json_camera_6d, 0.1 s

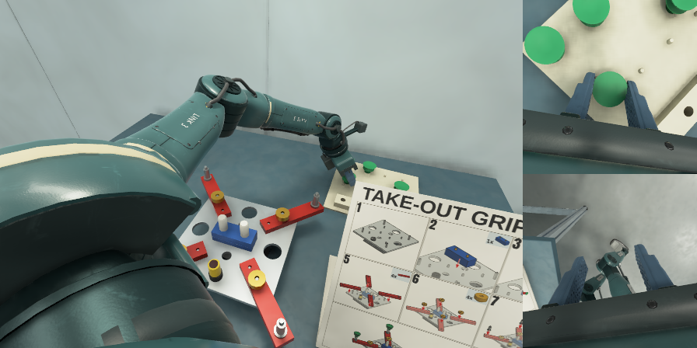R 485 418 56, 0 77 64, -5 64 -76, 60. L 259 7 758, 49 61 62, 16 64 -75, 37. Base. Head 50 40. Camera 523, 0 -77 -64
{"right": {"position": [0.485, 0.418, 0.056], "rotation": [0.999, 0.027, -0.038, -0.046, 0.643, -0.765], "gripper": 0.060}, "left": {"position": [0.259, 0.007, 0.758], "rotation": [0.855, -0.473, -0.212, 0.165, 0.636, -0.754], "gripper": 0.037}, "base": [0.000, 0.000, 0.000], "head": [0.871, 0.699]}

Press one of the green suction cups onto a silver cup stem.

{"right": {"position": [0.485, 0.418, 0.055], "rotation": [0.999, 0.027, -0.038, -0.046, 0.643, -0.765], "gripper": 0.060}, "left": {"position": [0.255, -0.001, 0.750], "rotation": [0.856, -0.469, -0.218, 0.156, 0.637, -0.755], "gripper": 0.000}, "base": [0.000, 0.000, 0.000], "head": [0.871, 0.698]}
